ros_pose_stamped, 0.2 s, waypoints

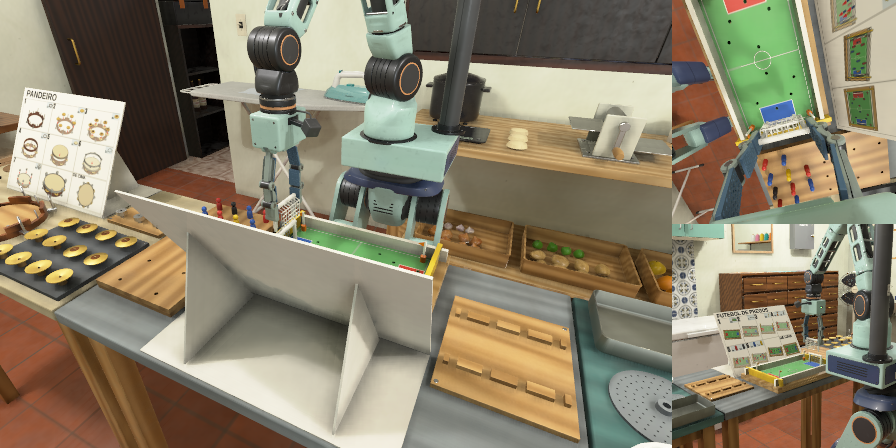R 398 -96 957, 1 0 -100, 100 -1 1, 76. Base. Camera 960 274 1296, -79 -36 -50, -42 91 1
pose: {position: {x: 0.3984, y: -0.0960, z: 0.9571}, orientation: {x: 0.711, y: 0.703, z: 0.002, w: 0.002}}
gripper: {position: 0.0756}
base: {forward: 0.0000, left: 0.0000, turn_left: 0.000}

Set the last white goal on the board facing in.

pose: {position: {x: 0.3902, y: 0.0261, z: 0.9529}, orientation: {x: 0.707, y: 0.707, z: -0.004, w: 0.004}}
gripper: {position: 0.0664}
base: {forward: 0.0001, left: -0.0005, turn_left: 0.000}
